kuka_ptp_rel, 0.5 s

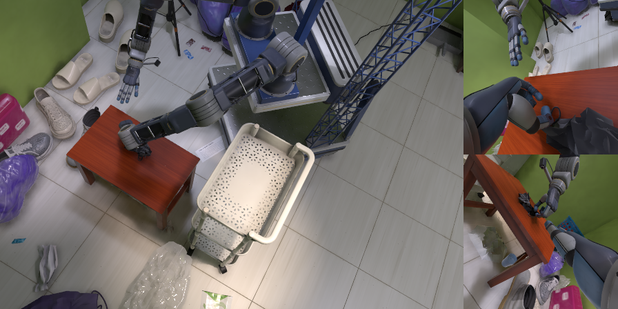R joints 12 77 4 91 -78 -46 13, 729 -70 382, 15 23 -96, 52 81 27, 25, tips 46 87 62, 22 120 81, 4 129 86, -15 122 82. L joints 27 89 36 60 -2 44 -105, 772 126 377, 0 0 -100, -10 100 0, 7, tips 14 -25 91, 15 -54 92, 6 -36 62, -8 -34 55. Torso joints 257. Camera 794 878 1842, -25 -35 -90, -95 28 16

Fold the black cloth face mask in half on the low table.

R: GRIP(24.6)
L: PTP_REL {A1 -0.87, A2 3.23, A3 -0.06, A4 -3.36, A5 -0.25, A6 0.23, A7 -1.02}
L: GRIP(7.3)
